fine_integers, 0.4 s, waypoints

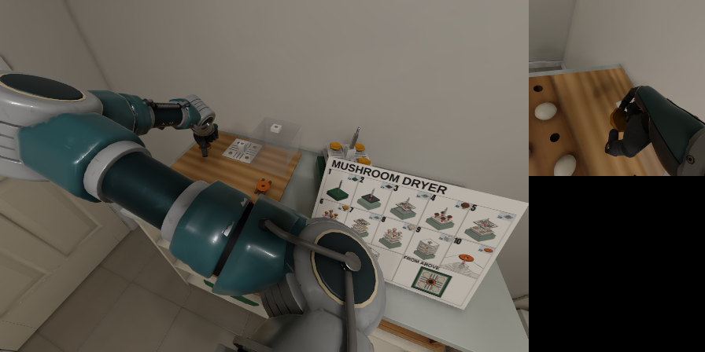R 498 -541 158, 0 0 -100, 56 -83 0, 23, tips 16 21 107, 17 73 107, 6 44 67, -10 42 60, -22 40 55. Base. Head -68 45. Camera 85 -80 613, 26 -65 -71, -93 -37 0
49819,-54129,15765,-30017,-9262,-41,2279,1623,2075,10662,1650,7310,10741,627,4397,6744,-1021,4186,6040,-2178,4050,5493,0,0,0,-11865,7846

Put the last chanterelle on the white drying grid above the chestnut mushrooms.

36550,-58146,18383,-31343,-2051,-46,1938,1636,2393,10586,1647,7099,10672,629,4396,6709,-1029,4192,6040,-2140,4047,5503,3,3,1,-11862,7846
